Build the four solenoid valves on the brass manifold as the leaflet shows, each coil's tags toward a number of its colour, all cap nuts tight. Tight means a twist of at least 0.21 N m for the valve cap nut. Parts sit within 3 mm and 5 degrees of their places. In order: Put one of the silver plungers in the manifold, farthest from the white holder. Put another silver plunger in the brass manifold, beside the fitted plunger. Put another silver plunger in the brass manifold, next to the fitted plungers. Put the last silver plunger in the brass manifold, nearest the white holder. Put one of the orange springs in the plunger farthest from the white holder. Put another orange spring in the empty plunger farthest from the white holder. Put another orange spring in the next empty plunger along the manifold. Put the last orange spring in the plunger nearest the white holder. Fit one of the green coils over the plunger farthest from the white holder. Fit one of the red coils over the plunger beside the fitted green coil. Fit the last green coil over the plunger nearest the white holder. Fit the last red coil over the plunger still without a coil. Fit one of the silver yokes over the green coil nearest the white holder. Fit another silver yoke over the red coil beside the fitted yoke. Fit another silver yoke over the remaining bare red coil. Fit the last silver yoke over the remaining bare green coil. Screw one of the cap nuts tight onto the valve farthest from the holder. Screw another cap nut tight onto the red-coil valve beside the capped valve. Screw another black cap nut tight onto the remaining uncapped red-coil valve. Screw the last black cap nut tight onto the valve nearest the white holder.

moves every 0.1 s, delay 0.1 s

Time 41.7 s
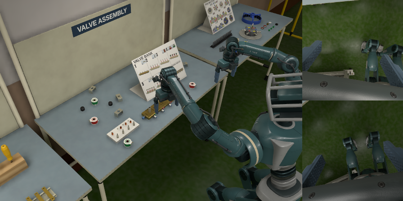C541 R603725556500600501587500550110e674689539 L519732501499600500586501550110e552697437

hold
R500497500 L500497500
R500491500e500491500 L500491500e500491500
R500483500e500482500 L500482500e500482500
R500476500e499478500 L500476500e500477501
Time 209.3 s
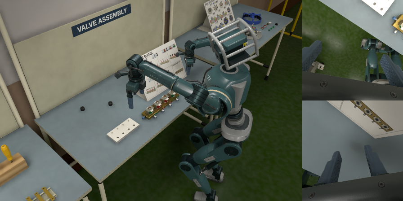C541 R568785659500600499487501599044e635737692 L481715498499600500539501592110e547680466

R511500559501471500500
R503500561500471500500
R494500561500471500500
R486500559501472501500
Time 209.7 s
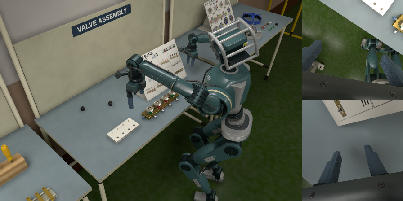C541 R573785688500600499442501582044e648736689 L481715498499600500539501592110e547680466

R478500558501474501500
R473501557501478500500
R472506553501485500500e461504506
R474513548501492500500e460503504
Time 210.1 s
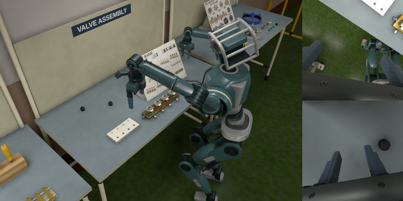C541 R565785713500600499418501557044e634738692 L481715498499600500539501592110e547680466

R482519533
R490522516
R495516506
R497508501
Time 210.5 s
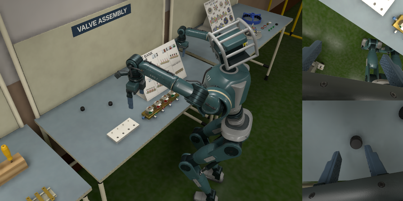C541 R559793726501600499415501553044e626740692 L481715498499600500539501592110e547680466

hold
hold
hold
R498504500
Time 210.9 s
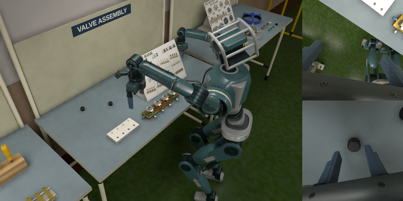C541 R559795726500600500415500553044e626740692 L481715498499600500539501592110e547680466

R496509500
R497513500
R499514500
R500514499
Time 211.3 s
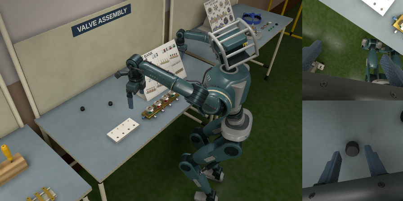C541 R558799726500600500415500553044e624742692 L481715498499600500539501592110e547680466

R499512500500500501491
R500507500
R500503500500500500477
R500501500
